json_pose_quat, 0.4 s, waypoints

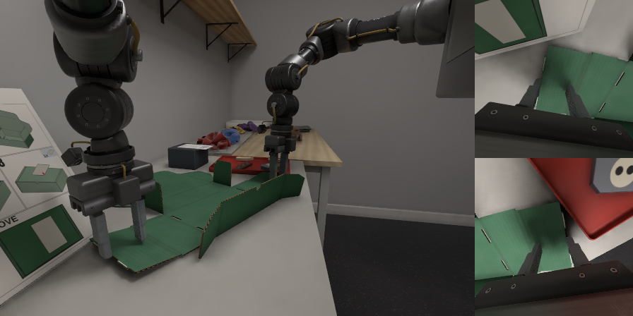R 490 -201 826, 0 5 -100, -16 -99 -5, 49. L 570 294 827, -1 -6 -100, -15 -99 6, 49. Base. Camera 226 538 1052, 47 -85 -22, -87 -49 1
{"right": {"position": [0.490, -0.201, 0.826], "rotation": [0.026, -0.997, 0.079, 0.000], "gripper": 0.049}, "left": {"position": [0.570, 0.294, 0.827], "rotation": [0.030, 0.997, -0.075, -0.001], "gripper": 0.049}, "base": [0.000, 0.000, 0.000]}

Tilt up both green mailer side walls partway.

{"right": {"position": [0.494, -0.167, 0.865], "rotation": [0.053, -0.995, 0.080, -0.004], "gripper": 0.045}, "left": {"position": [0.565, 0.263, 0.866], "rotation": [0.059, 0.995, -0.081, -0.003], "gripper": 0.045}}
